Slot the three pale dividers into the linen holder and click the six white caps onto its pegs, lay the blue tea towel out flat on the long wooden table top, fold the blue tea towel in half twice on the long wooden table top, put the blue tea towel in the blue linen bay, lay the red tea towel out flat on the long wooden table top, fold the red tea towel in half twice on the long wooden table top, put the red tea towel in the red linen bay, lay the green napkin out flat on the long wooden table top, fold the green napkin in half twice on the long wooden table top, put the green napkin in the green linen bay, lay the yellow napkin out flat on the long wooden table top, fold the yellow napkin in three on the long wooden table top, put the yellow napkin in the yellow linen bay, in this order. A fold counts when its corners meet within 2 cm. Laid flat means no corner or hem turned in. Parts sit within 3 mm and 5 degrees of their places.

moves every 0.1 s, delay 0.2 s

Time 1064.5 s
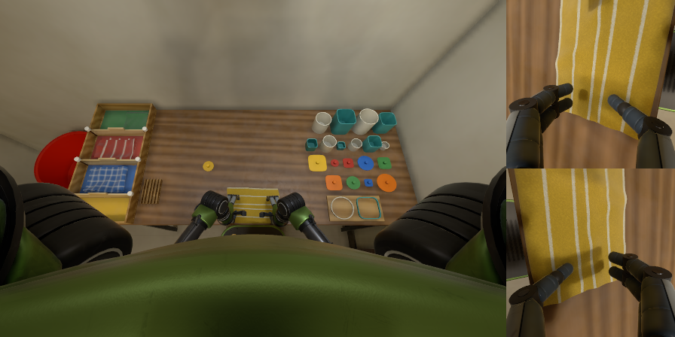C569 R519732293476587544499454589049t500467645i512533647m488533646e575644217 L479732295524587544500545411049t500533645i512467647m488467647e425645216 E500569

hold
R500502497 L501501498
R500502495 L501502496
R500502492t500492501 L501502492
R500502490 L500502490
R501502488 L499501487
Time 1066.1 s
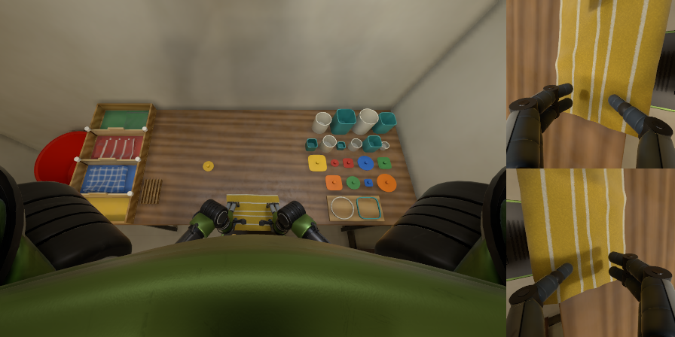C569 R518732285476587544499455589049t500466646i512533647m488533646e581642215 L479732287524587544500545411049t500534645i512467647m488467647e418642214 E500569

R500501499 L500500499
R500498499 L500497499
R501495499 L501494499
R501491499t500493500 L500491500t500505501
R502488499501500500500t500496500 L499487499502500500500t500502501
R503485498502501500500t500503499 L498486497t500496500
R503488498t500506499 L498488496t500495499
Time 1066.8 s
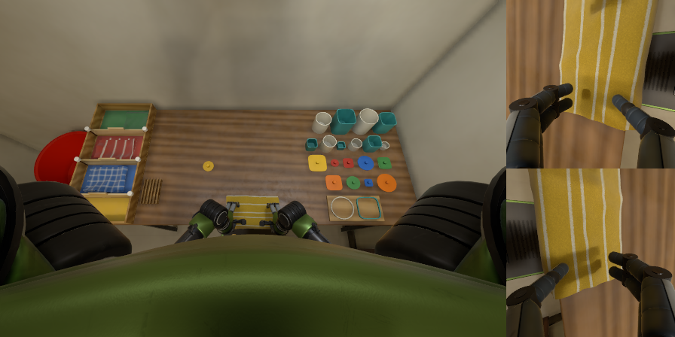C569 R519730285476587544499455589057t500459646i512533647m488533646e582642215 L479730286524587544500545411055t500540646i512467647m488467647e418642214 E500569

Rt500506499 Lt500495499
Rt500504500
hold
hold
hold
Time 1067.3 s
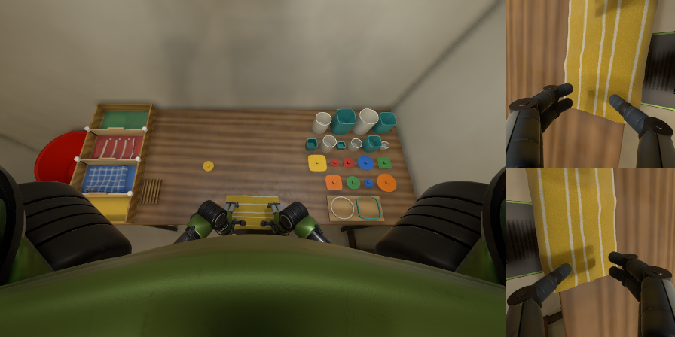C569 R519726285477586546500453588050t500465645i512533647m488533646e584640213 L478727286524586545500546411050t500535645i512467647m488467647e415640212 E500569

hold
hold
R499501500 L500501501
hold
hold
R500500501
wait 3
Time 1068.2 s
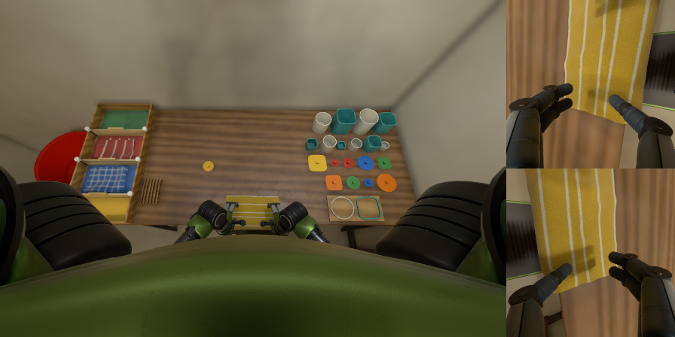C569 R519727285477586546500453588050t500465646i512533647m488533646e584640214 L478727286524586545500546411050t500534645i512467647m488467647e416641212 E500569

R503493496502500498500t500496500i500504500m500504500 L497493495502499502500t500504500i500495500m500496500
R505487490504501497500t500489500i500511500m500511500 L494487490504499503500t500511500i500489500m500489500
R507487482506501497500t500490500 L492487482506498503500t500510500
R507492475507502497500 L491492476507498503500
R506498470507502497500 L492499471508498502500
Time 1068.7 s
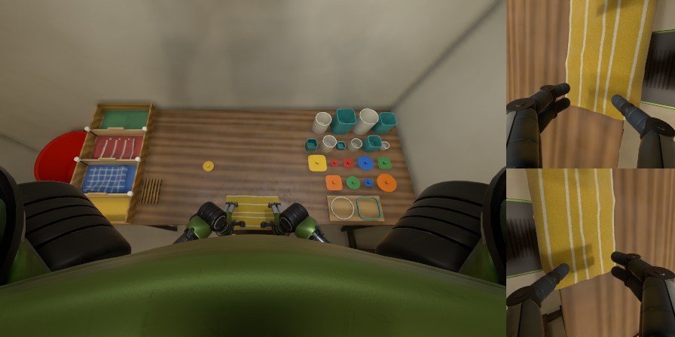C569 R520724283478585548500451587062t500459646i512539647m488539647e586639213 L477725284522586547500548412062t500541646i512461647m488461647e413640212 E500569

R506504469507501498500 L492504469508499502500
R505511472507501499500 L493511472507499501500
R504517477506501499500 L495516478506499501500
R502523483506500500500 L497522485506500500500
R501526489506500500500 L499525489506500500500
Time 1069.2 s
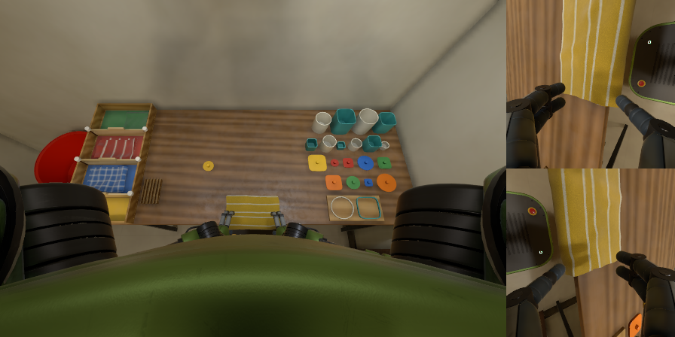C569 R523725273483581556499443582071t500455646i512544647m488544646e606635230 L474725274518581556500557418071t500545645i512457647m488457647e393634225 E500569

R501527494506500500500 L500527494506500500500
R501526498507500500500 L500526498507500500500
R501521501506500500500 L500522501506500500500
R501517502506500500500 L500516502505500500500
R500510502 L500510502
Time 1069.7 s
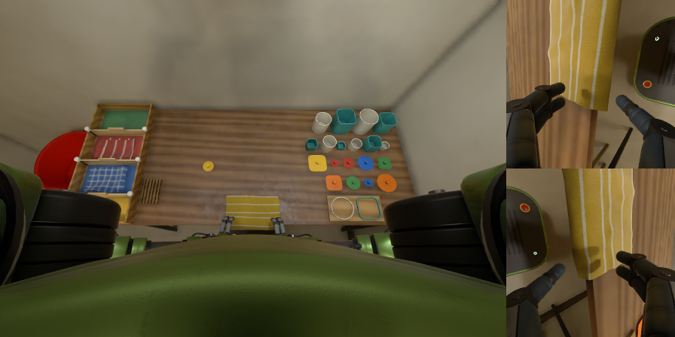C569 R523734269483576563500436577071t500455646i512544647m488544646e607636250 L474735271517576563500564423071t500545645i512457647m488457647e390636246 E500569

L500505501502500500500
hold
hold
hold
hold
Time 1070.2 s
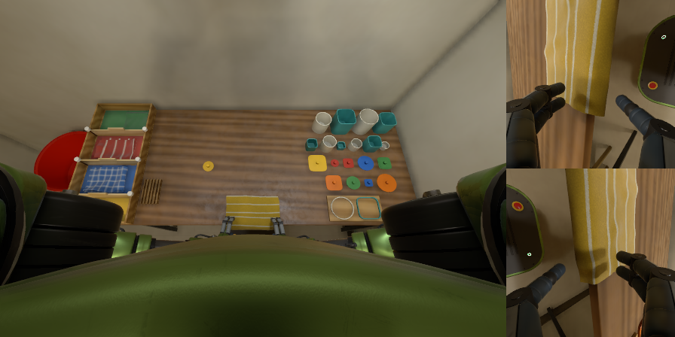C569 R523738270483573566500433574071t500455646i512544647m488544646e604638254 L474738271517573566500567425071t500545645i512457647m488457647e393637250 E500569

R500502502501500500500 L500502501501500500500
R500504504502500500500 L500504502502500500500
R500507507504500500500 L500506504504500500500
R500508509505500500500 L501507507506500500500
R500507511506500500500 L501505509506500500500
R500504512507500500500 L501502511507500500500
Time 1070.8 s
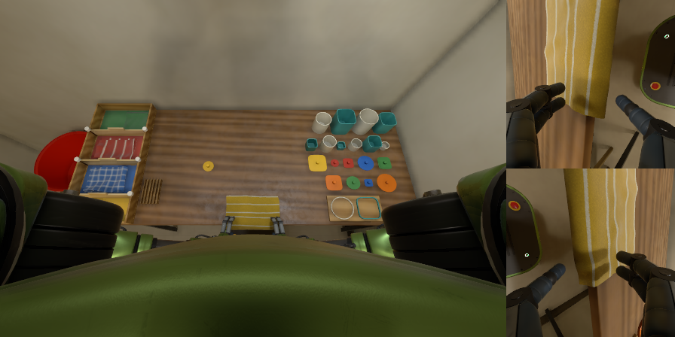C569 R523739272483571568500431572071t500455646i512544647m488544646e603638254 L474739272517572568500569427071t500545645i512457647m488457647e393638251 E500569

R500501513507500500500 L500500512506500500500
R499500513506500500500 L500499512506500500500
R500499512505500500500 L500499511505500500500
R500499509504500500500 L500499509504500500500
R500499506 L500499506503500500500
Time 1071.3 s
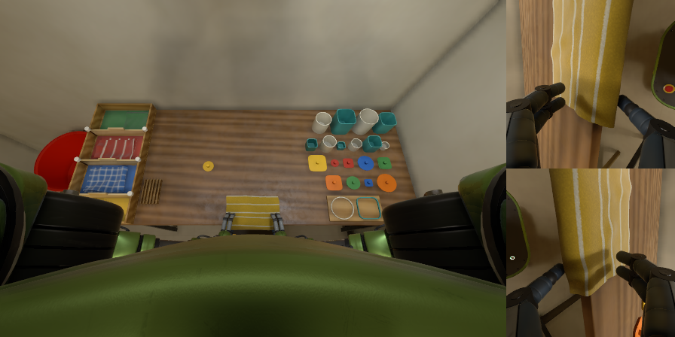C569 R523740277483566574500425566071t500455646i512544647m488544646e602640252 L474740277517566573500574433071t500545645i512457647m488457647e395639251 E500569

hold
hold
hold
hold
R500498499 L500498499
R500495498 L500496499
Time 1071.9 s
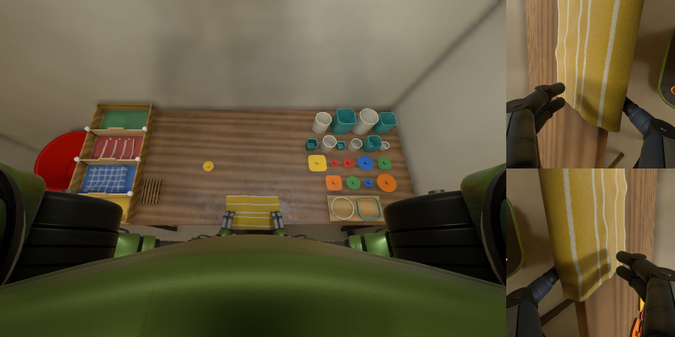C569 R523740279483563575500423564071t500455646i512544647m488544646e601640250 L474740279517564575500576435071t500545645i512457647m488457647e395639249 E500569

R501492498 L499493499
R501491497 L499492499499500500500
R501490497499500500500 L499490498
R499489497498500500500 L500490498498500500500
R499489497 L500490498
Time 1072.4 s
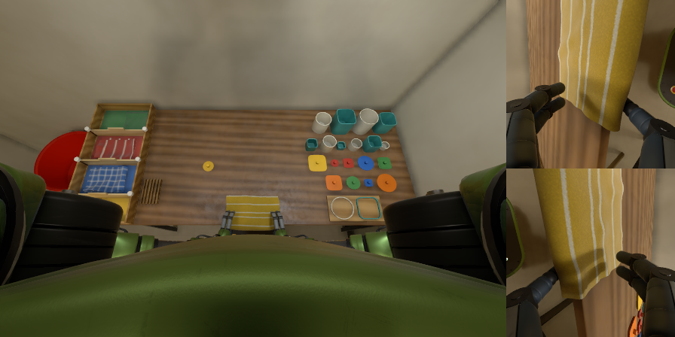C569 R523738278483563575500423564071t500455646i512544647m488544646e602639251 L474738279517564575500576435071t500545645i512457647m488457647e394639250 E500569

R499489497498500500500 L500490498498500500500
R500489497498500500500 L500490498498500500500
R500489498498500500500 L500490498498500500500
R500489499498500500500 L500490498498500500500
R500490499498500500500 L500490499498500500500
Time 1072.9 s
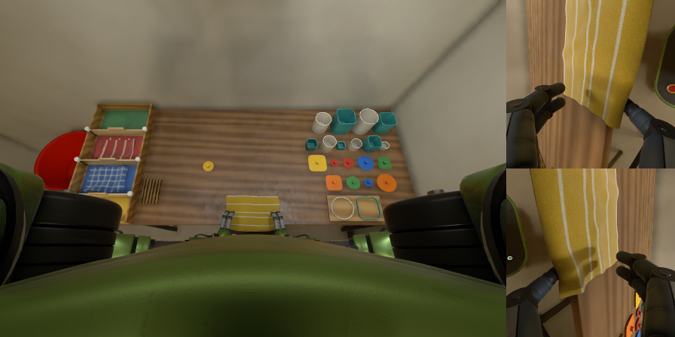C569 R523734277483566574500425566071t500455646i512544647m488544646e605638251 L474734278517566573500574433072t500545645i512457647m488457647e392637248 E500569

R500490499498500500500 L500490499498500500500
R500491500498500500500 L500491500498500500500
R500494500498500500500 L501494500498500500500
hold
hold
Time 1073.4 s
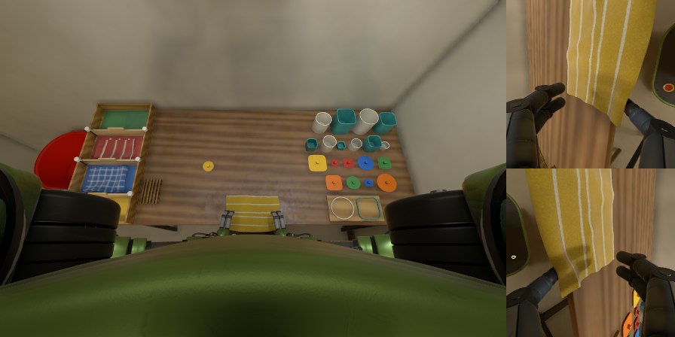C569 R523730277483568572500427569071t500455646i512544647m488544646e607637249 L474731278517568571500572431071t500545645i512457647m488457647e390636246 E500569

L500499500
hold
hold
R500500499t500504500i500496500m500496500 L499501499t500496500i500504500m500504500
R500501499t500505500i500495500m500495500 L499501498t500495500i500505500m500505500
R500502498t500505500m500495500 L499502497t500495500i500505500m500505500
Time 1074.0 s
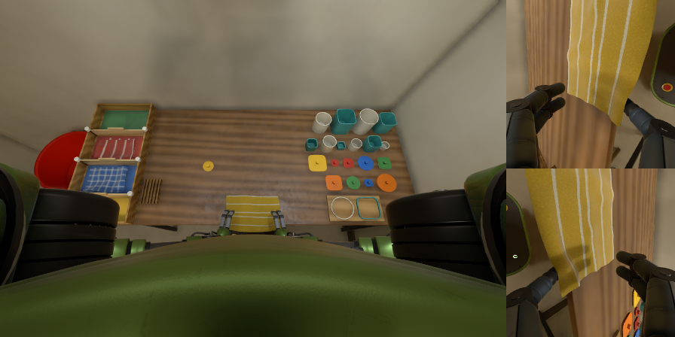C569 R523730277483568571500428569071t500455646i512544647m488544646e607636247 L474730278517569571500572430071t500545645i512457647m488457647e390636244 E500569

R500502498t500505500i500495500m500495500 Lt500495500i500505500m500505500
R500502497t500505500i500495500m500495500 L500502497t500495500i500505500m500505500
R500502497t500505500i500495500m500495500 Lt500495500i500505500m500505500
R500502497t500505500i500495500m500495500 L500502497t500495500i500505500m500505500
R500502497t500505500i500495500m500495500 L500502497t500495500i500505500m500505500
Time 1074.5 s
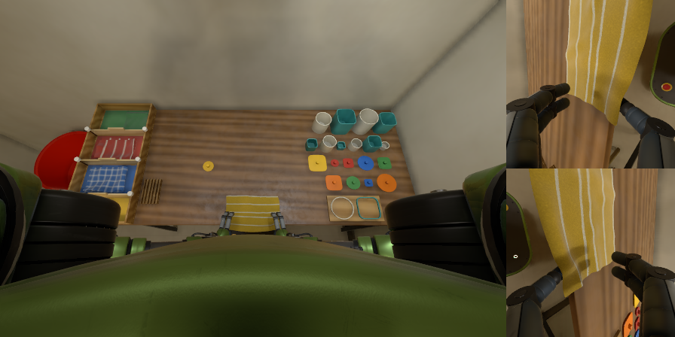C569 R523730276483568571500428569056t500463646i512536647m488536647e607636248 L473731277517569571500572430057t500538646i512464647m488464647e390636246 E500569

R500502497t500505500i500495500m500495500 L500502497t500495500i500505500m500505500
R500502497t500505500i500495500m500495500 L500502497t500495500i500505500m500505500
R500502497t500505500i500495500m500495500 L500503497t500495500i500505500m500505500
R500502497t500505500i500494500m500495500 L500503497t500495500i500505500m500505500
R500502497t500505500i500494500m500495500 L500502497t500495500i500505500m500505500
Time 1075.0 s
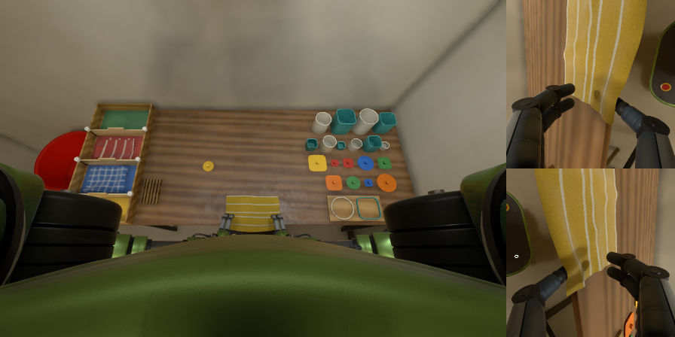C569 R523731275483568571500428569042t500470646i512530647m488529647e606637251 L473732276517569571500572430043t500530646i512471647m488471647e390636248 E500569

R500502497t500505500i500494500m500495500 L501502497t500495500i500505500m500505500
R500502497t500505500i500494500m500495500 L501502497t500495500i500505500m500505500
R500502497t500505500i500494500m500495500 L500503498t500495500i500505500m500505500
R500502497t500505500i500494500m500495500 L500503497t500495500i500505500m500505500
R500503497t500505500i500494500m500495500 L499502497t500495500i500505500m500505500
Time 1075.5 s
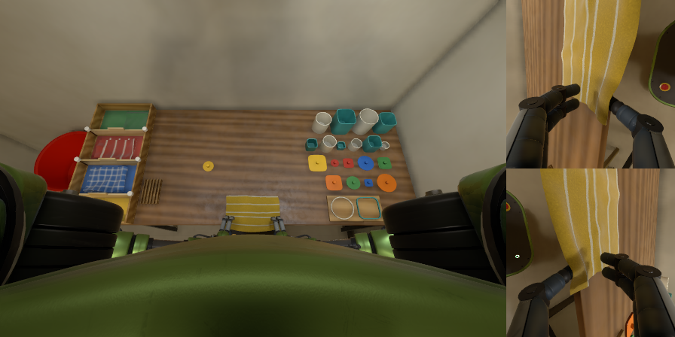C569 R523732274483568571500428569027t500477646i512521647m488522647e606637253 L474733275517569571500572430028t500523646i512478647m488478647e391636251 E500569

R500503497t500505500i500494500m500495500 L499502497t500495500i500505500m500505500
R500503497t500505500i500494500m500495500 L499502497t500495500i500505500m500505500
R500503497t500505500i500494500m500495500 L500502497t500495500i500505500m500505500
R500503497t500505500i500494500m500495500 L500502497t500495500i500505500m500505500
R500503497t500505500i500494500m500495500 L500503497t500495500i500505500m500505500
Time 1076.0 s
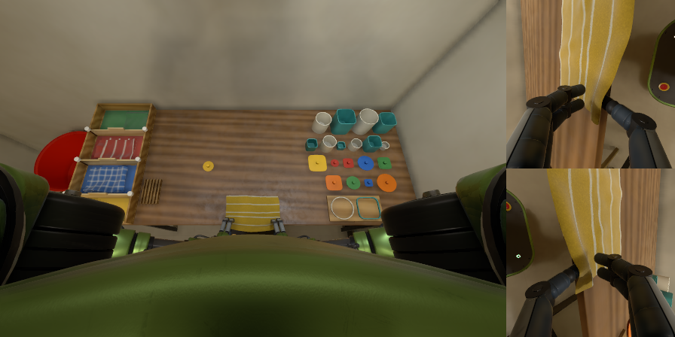C569 R523733273483568571500428569012t500485646i512513647m488515647e605637255 L473734274517569571500572430013t500516646i512485647m488485647e391636253 E500569

R500502497t500505500i500494500m500495500 L500503496t500495500i500505500m500505500
R500502497t500506500i500494500m500495500 L500503496t500495500i500505500m500505500
R500502497t500506500i500494500m500495500 L500502496t500495500i500506500m500505500
R500502497t500506500i500495499m500495500 L500502497t500495500i500506500m500506500
R500502496t500507500m500494500 L500502496t500494499i500507499m500506499
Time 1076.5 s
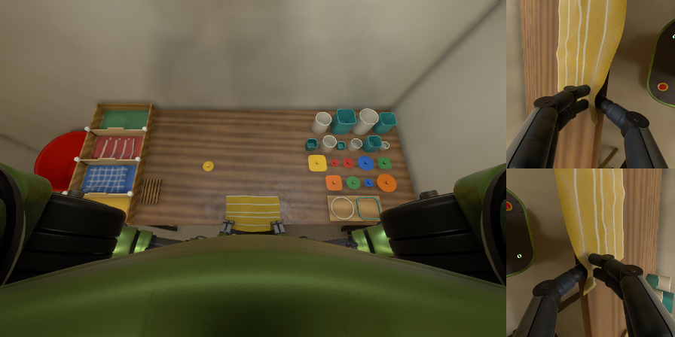C569 R523734272483568571500428569000t500492646i512505648m488508647e604638258 L473735273517569571500572430000t500509646i512492647m488492647e392637256 E500569

R500502496t500503498m500493499 L500503496t500498499i500508499m500508499
R500503496t500506497i500494497m500496498 Lt500493497i500506497m500506497
Rt500510495i500490496m500493496 L500502498t500489495i500508496m500508496
Rm500493497
Rt500511496m500493497 Lt500489496
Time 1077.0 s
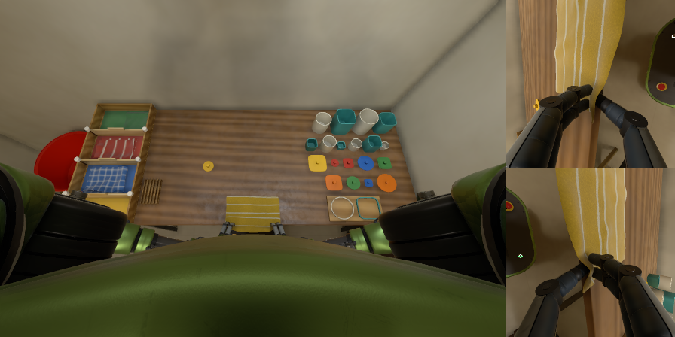C569 R523735271483568571500428569000t500493647i512505648m488506648e603638260 L473736272517569571500572430000t500510647i512494648m488493648e393637259 E500569

Lm500508497
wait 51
R501496502497500500500t500511495i500489496m500492497 L500496501497500500500t500489495i500509496m500510496
R500493504493500500500t500515493i500486494m500489495 L500492504493500500500t500486493i500511495m500512495
R500488506489500500500 L500488506489500500500i500512495
R499486507487500500500 L500486508487500500500t500486493m500512495
R499484508486500500500m500489495 L500484509486500500500
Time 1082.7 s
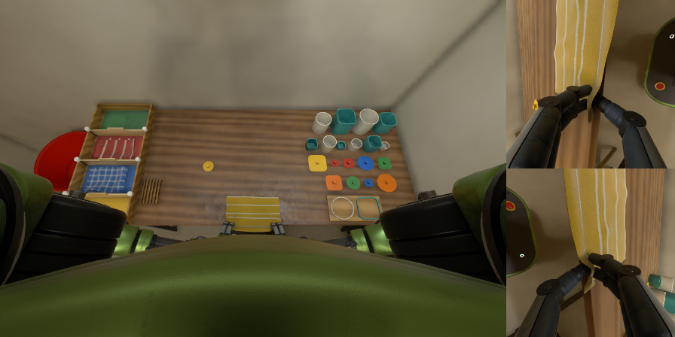C569 R523735271483570569499430571000t500493647i512505649m488506648e605638257 L473735272517570569500570429000t500508647i512494648m488493648e392637255 E500569

R499483512486500500500 L501483513486500500500
R499482516487500501500 L500482517487500499500
R499483520490500501500 L501483521489500499500
R499485523492500501500 L500485524492500499500
R500489525494500500500 L500489526494500499500
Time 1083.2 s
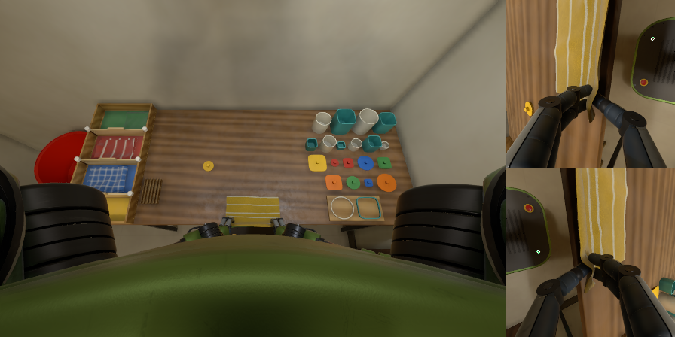C569 R523729275484582556499444583000t500493647i512505649m488506648e602636228 L473730276516582555499556417000t500507646i512494648m488493648e396636223 E500569

R500492526495500500500 L500493527495500500500
R500496527494500500500 L500497527495500500500
R500500527494500500500 L500500528494500501500
R500504527492500500500 L500504527492500501500
R500508526490500499500 L499508527490500501500
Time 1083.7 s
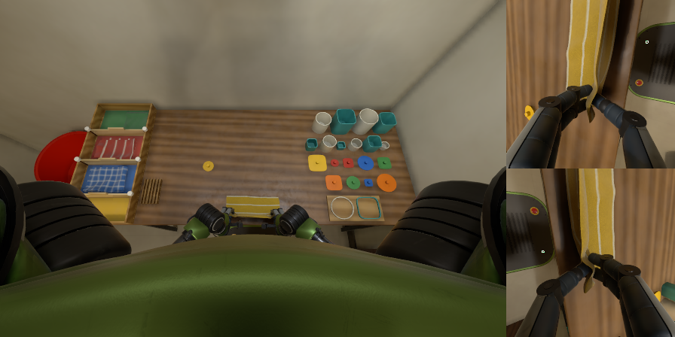C569 R523725284483586548500452588000t500493647i512505649m488506648e587639214 L473726285518586547500548412000t500507646i512494648m488493648e414639211 E500569

R500511526487500499500 L499511526487500501500
R500514525484500499500 L499514525484499500500
R501516523482501500500 L500515522482499500500
R500515520481501500500 L500515519481499500500
R500512515483501500500 L499512514483500500500
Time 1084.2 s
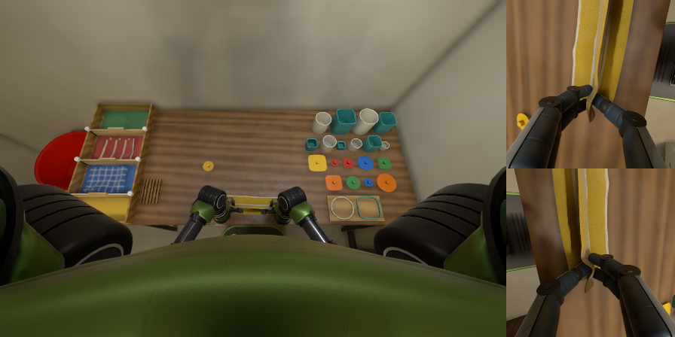C569 R523728294483592535499464593000t500493647i512505649m488506648e571646219 L473729295517592535499535406000t500507646i512494648m488493648e429646217 E500569

R500508510487500500500 L499508509486500500500
R500504505492500500500 L499504505t500486494
hold
hold
hold
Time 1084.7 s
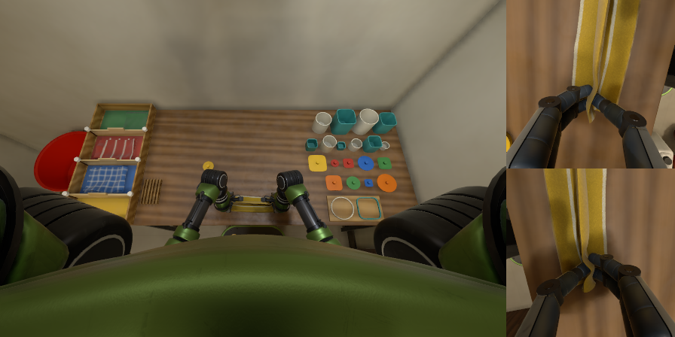C569 R523733299483597516500484599000t500494647i512505649m488506648e561651230 L473733299517597515500515401000t500507646i512494648m488493648e438651230 E500569

hold
hold
hold
hold
hold
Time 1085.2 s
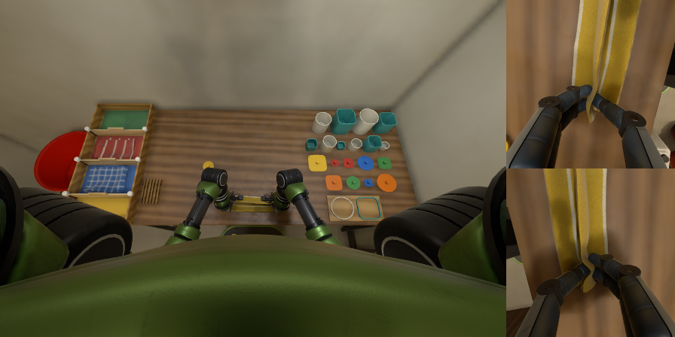C569 R523733299483598514500486599000t500494647i512505649m488506648e561651232 L473734300517598513500514401000t500507646i512494648m488493648e438651231 E500569

Rt500508495i500493496m500495497 Lt500493496i500505496m500506496
Rt500493498i500507498m500508499 Lt500507498i500492498m500493498
Rt500482499i500516498m500517499 Lt500518500i500483499m500484499
Rt500480500i500519499m500519500 Lt500520500i500481499m500482499
Ri500516500m500514500 Li500486500m500487500
Rt500494500i500508500 Lt500506500i500494500
Rm500502500
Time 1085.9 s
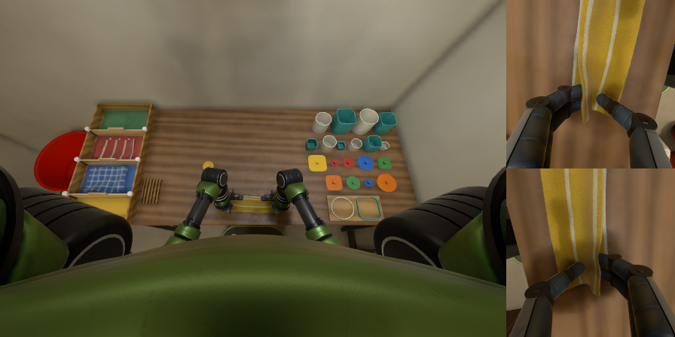C569 R523733299483598514500486599021t500480646i512517647m488519647e561651232 L473734300517598514500514401022t500521646i512481646m488481647e438651231 E500569

hold
R500499501 L501499501
R500499503 L501499503
R500498507 L501498507
R500498510 L501497510
R500498513 L500497513
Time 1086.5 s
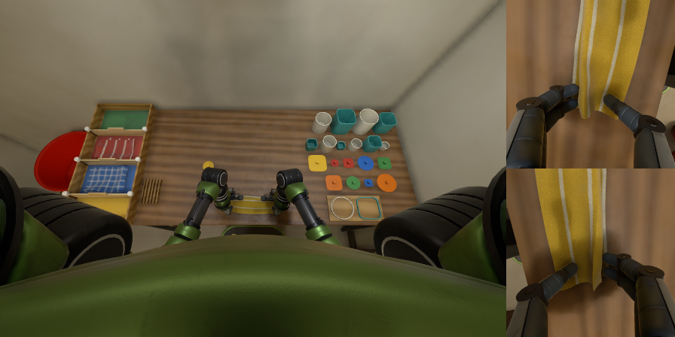C569 R523733299483598514500486599034t500474646i512525647m488525647e560651232 L473733300517598514500514401035t500527646i512475646m488475646e438651232 E500569

R500498514 L500498515
R500498516 L500498517
R500498517 L500498518
R501498518 L500498518
R501497518 L500497518501500500500
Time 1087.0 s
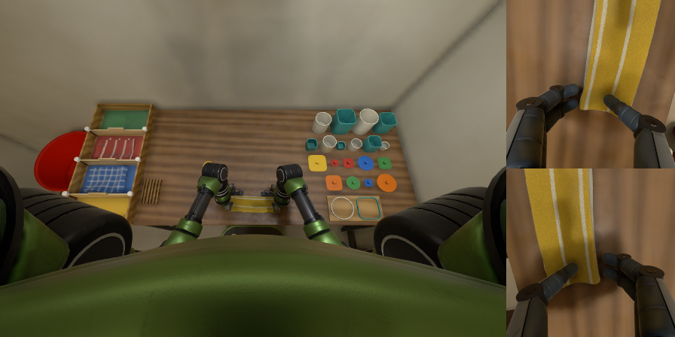C569 R523732304483598514500486599034t500474646i512525647m488525647e559651236 L473733305517598514500514401035t500527646i512475646m488475646e440652236 E500569

R503492514503499501500 L498492514503501500500
R506486510506499501500 L496485510506501499500
R510479505510499501500 L493479505510501499500
R512474501512500501500 L491475501512500498500
R514472498513500502500 L490473499513500498500
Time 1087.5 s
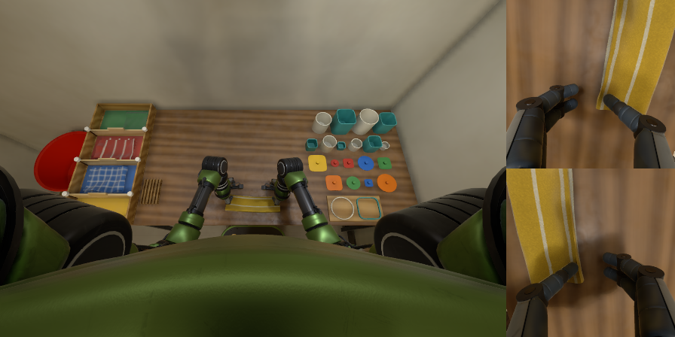C569 R523730311482597516500484599034t500474646i512525647m488525647e557652239 L473731312517597516500516401035t500527646i512475646m488475646e441652239 E500569

R514471498514500502500 L490472498513500498500
R513475499512500501500 L491476498512500499500
R510479500510499501500 L493480498510501499500
R506486500 L495487499507500499500
hold
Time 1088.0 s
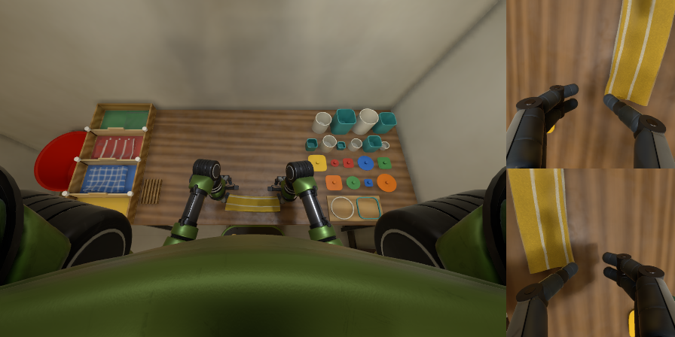C569 R528720312480593532500468595034t500474646i512525647m488525647e559650228 L469721313520593531500532405035t500527646i512475646m488475646e439650229 E500569

hold
R501499500501500500500
hold
hold
hold
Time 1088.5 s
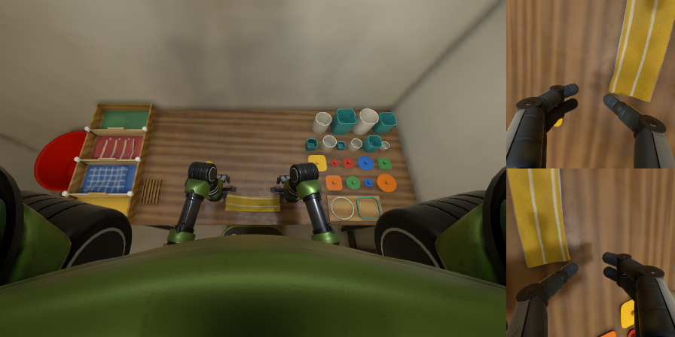C569 R530717312479591537499463593034t500474646i512525647m488525647e559649225 L468718313521591536500537407035t500527646i512475646m488475646e439649225 E500569

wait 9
R495504498501500501500t500497500i500503500m500503500 L504504498501501500500t500503500i500496500m500496500
R490508496502500501500t500492500i500508500m500508500 L509508496502501499500t500508500i500492500m500492500
R484514494503499502500 L514513495503501498500t500507500
R481516493504499503500 L516516494504501497500
R479518492505498504500 L518518494505502496500
R479518492505498504500 L518519494505502496500
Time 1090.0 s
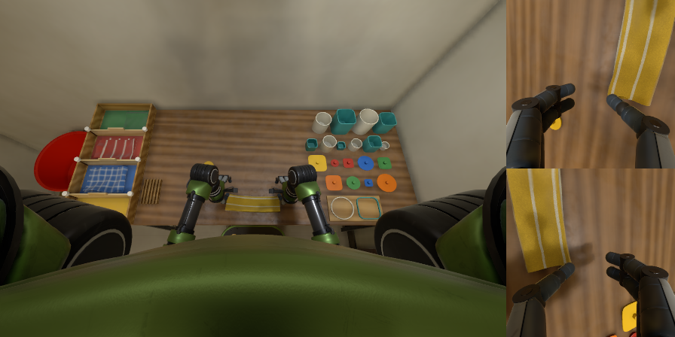C569 R528719311479590538500461592046t500468646i512530647m488531647e561649224 L470720312522590538500539408046t500532646i512469646m488469646e438649224 E500569

R480518493504498503500 L517519495504502496500
R483517493504499503500 L515517495504501497500
R488515494 L511514496
R493512495 L507511496
R496510496 L504509497
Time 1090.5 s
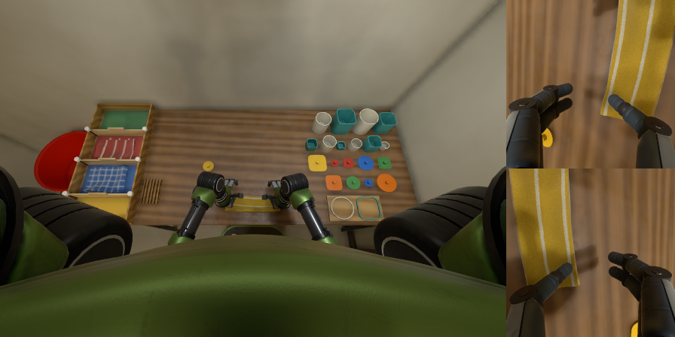C569 R520726309474587543499456590050t500466646i512533647m488533647e564648223 L477727311526587542500544410050t500534646i512467646m488467646e435649224 E500569

R498509496 L502508497
R499509497 L501508497
R499508496 L501508496
R499506495 L501506495
R499503494 L501504494
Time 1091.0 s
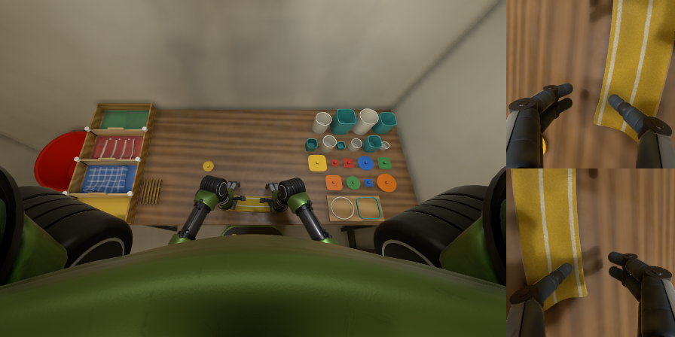C569 R518730307473586544500454589050t500466646i512533647m488533647e565648223 L479731309527586543500545411050t500534646i512467646m488467646e434649224 E500569

R499502492 L500502493
R500502492t500499500 L500501492
R500501492t500498500 L500501492t500502500
R500501493t500497500 L500501493
Rt500496500 Lt500503500
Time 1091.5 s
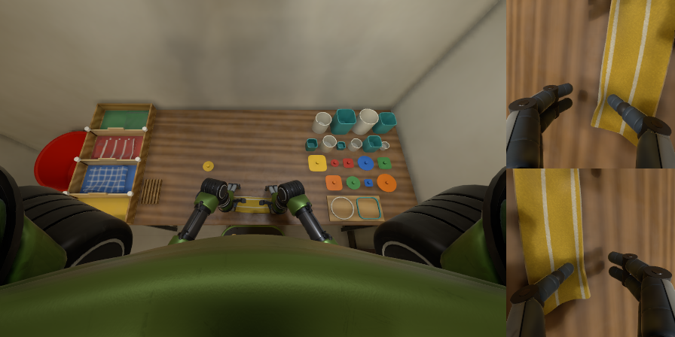C569 R517732305473586544500454589047t500468646i512533647m488533647e566648223 L479732307527586543500545411048t500532645i512467646m488467646e433648223 E500569

hold
Rt500495500 Lt500504501
R500501499 L500500499t500504501
Lt500505501
Rt500495501
Lt500505501
R500500498 L500501498
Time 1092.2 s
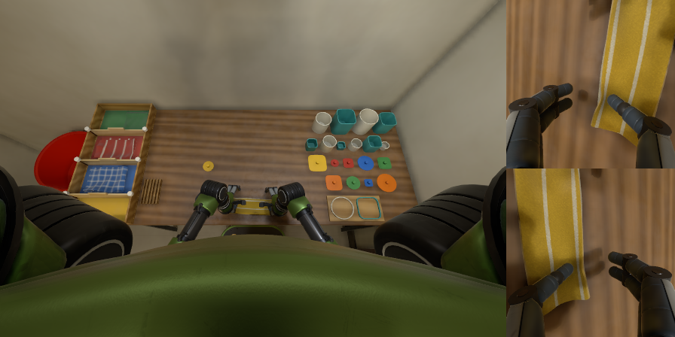C569 R517732303473586544500454589049t500467645i512533647m488533647e567648222 L479732306527586543500545411049t500533645i512467646m488467646e433648222 E500569

R500500497t500495501 L500501496
R500501494 L499501493t500505500
R500501492 L499501491
R501501490 L499501489t500506500
R501501488 L500501487
R501502487t500495501 L500501485t500505501
R500502487 L500501485
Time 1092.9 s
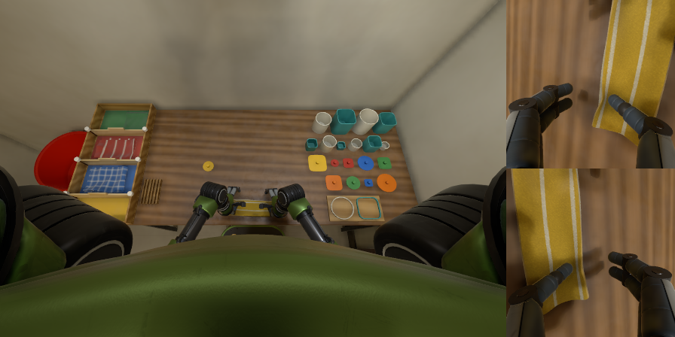C569 R517732302473586544500454589049t500466645i512533647m488533647e568647220 L479732304527586543500545411050t500534645i512467646m488467646e431647220 E500569

R500501487 L500501485
R500501487 L500500486
R500501487 L500500485
R500502487t500495501 L500500486
R500502486 L500500486
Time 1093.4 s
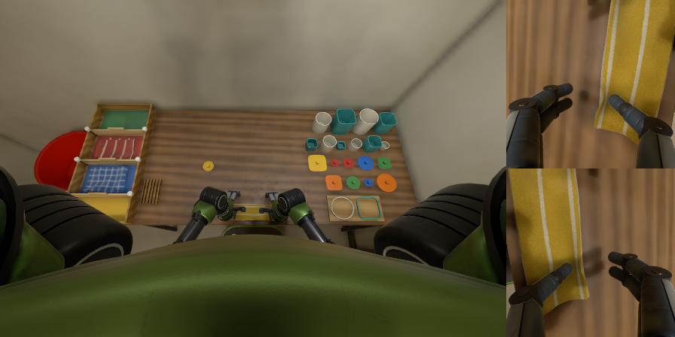C569 R517731297473586544500455589049t500466645i512533647m488533647e571646218 L479732298527586543500545411050t500534645i512467646m488467646e428646217 E500569

R500502486 L499501486
R500502486 L499501486
R500501487 L500501486
R500501488 L500501487t500503500
R500501488t500494501 L500501487
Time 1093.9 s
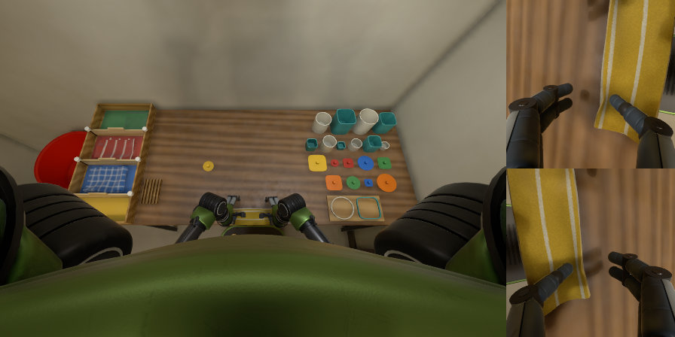C569 R517732292473586544500454589049t500467646i512533647m488533647e575644216 L479732293527586543500545411051t500535646i512467646m488467646e425644215 E500569

R501502490 L500501490
R501502492 L501501492t500502501
L500501495
L500501497
Rt500494500
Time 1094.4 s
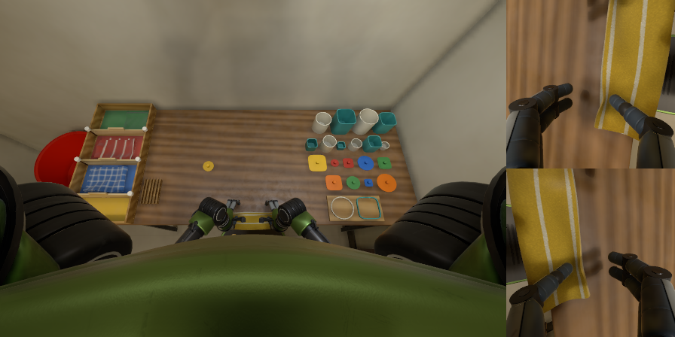C569 R517731288473586544500454589050t500466646i512533647m488533647e578643215 L479732289527586543500545411051t500535645i512467646m488467646e421643213 E500569

Lt500503500
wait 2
R500501499
R500500499
R500499499
R501497500t500496501
R501494500
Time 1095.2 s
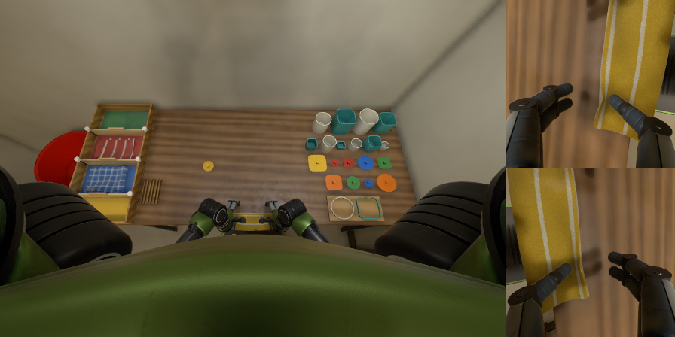C569 R517731288473586544500454589051t500464645i512533647m488533647e579643215 L479732288527586543500545411050t500534646i512467646m488467646e420642213 E500569

R501491500t500498500
R500489501t500501500
R500489501t500504499
Lt500503500
hold
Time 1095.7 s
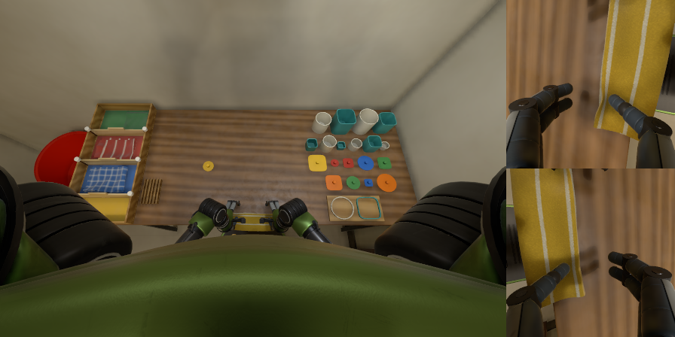C569 R517729288473586544500454589054t500462646i512533647m488533647e579642214 L479732288527586543500545411050t500534646i512467646m488467646e420642213 E500569

R500498500t500502500
Rt500501500
hold
hold
R501497498501500499500t500496500i500505500m500504500
R502494495502501499500t500492500i500508500m500508500
